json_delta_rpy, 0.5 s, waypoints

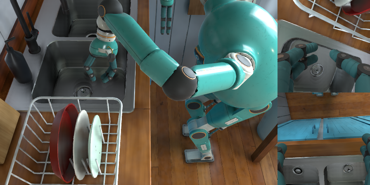R 320 -62 1057, 0 0 -100, 0 100 0, 126, tips 0 -75 146, 12 74 147, -12 74 147. L 560 274 1075, 22 33 -92, 90 28 32, 20, tips 0 19 145, 12 -18 146, -12 -18 146. Camera 411 857 1775, 1 -60 -80, -100 -2 0

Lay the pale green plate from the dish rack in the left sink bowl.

{"right": {"position": {"x": 0.0, "y": 0.0, "z": -0.5}, "rotation": {"roll": -0.1, "pitch": 0.0, "yaw": 0.0}}, "left": {"position": {"x": -21.6, "y": 167.6, "z": 57.2}, "rotation": {"roll": 14.3, "pitch": 4.3, "yaw": -23.8}, "thumb": {"thumb_x": 0.0, "thumb_y": -0.3, "thumb_z": 0.1}, "index": {"index_x": 0.0, "index_y": -0.2, "index_z": 0.1}, "middle": {"middle_x": 0.0, "middle_y": 0.1, "middle_z": -0.1}}}
